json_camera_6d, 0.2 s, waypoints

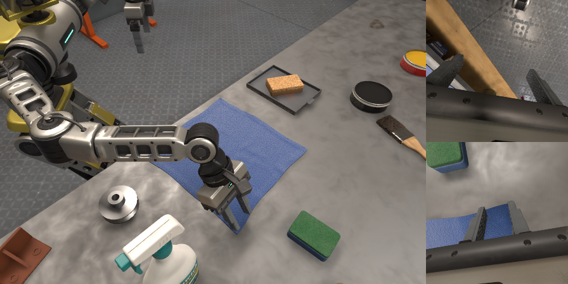R 61 166 638, 39 79 48, -61 61 -50, 37. L -215 -322 891, 1 64 77, 0 -77 64, 110. Camera 633, -1 -64 -77
{"right": {"position": [0.061, 0.166, 0.638], "rotation": [0.686, 0.097, -0.721, -0.615, 0.607, -0.504], "gripper": 0.037}, "left": {"position": [-0.215, -0.322, 0.891], "rotation": [-1.000, 0.002, 0.007, 0.004, -0.766, 0.643], "gripper": 0.110}}

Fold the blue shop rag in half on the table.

{"right": {"position": [0.061, 0.176, 0.651], "rotation": [0.698, 0.085, -0.711, -0.597, 0.616, -0.513], "gripper": 0.037}, "left": {"position": [-0.215, -0.322, 0.891], "rotation": [-1.000, 0.001, 0.007, 0.004, -0.766, 0.643], "gripper": 0.110}}
